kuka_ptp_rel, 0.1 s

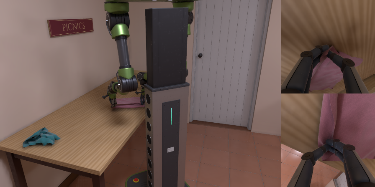R joints -30 -5 89 14 -107 27, 360 -41 27, 22 5 -97, 97 5 22, 0, tips 0 0 144, 12 3 146, -12 7 148. L joints -1 -26 103 -17 -23 -152, 402 221 47, 27 -5 -96, 94 22 26, 0, tips 0 -2 143, 12 -6 148, -12 -10 150. Torso joints 788. Base. Camera -1192 591 726, 88 -34 -34, -38 -93 -3

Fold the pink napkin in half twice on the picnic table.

R: PTP_REL {A1 -0.10, A2 -0.43, A3 1.31, A4 -0.14, A5 0.60, A6 -0.08}
L: PTP_REL {A1 0.02, A2 0.01, A3 -0.02, A4 0.05, A5 0.01, A6 -0.05}
